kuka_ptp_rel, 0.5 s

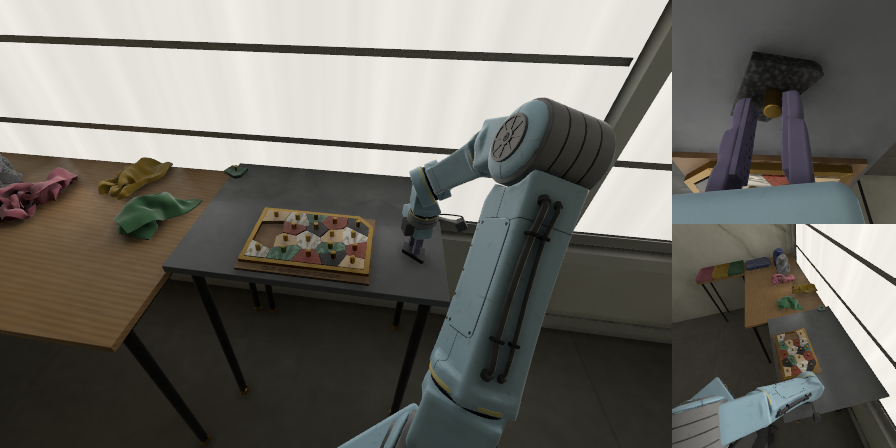R joints 60 37 32 106 -40 52 -99, 453 -301 870, 0 0 -100, -95 32 0, 21. Torso joints 449. Base. Head -27 40. Camera 16 146 1447, 68 -35 -64, -45 -89 0

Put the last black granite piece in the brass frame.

PTP_REL {A1 -0.20, A2 0.34, A3 -0.12, A4 -0.22, A5 -0.11, A6 -0.04, A7 0.11}
GRIP(7.9)
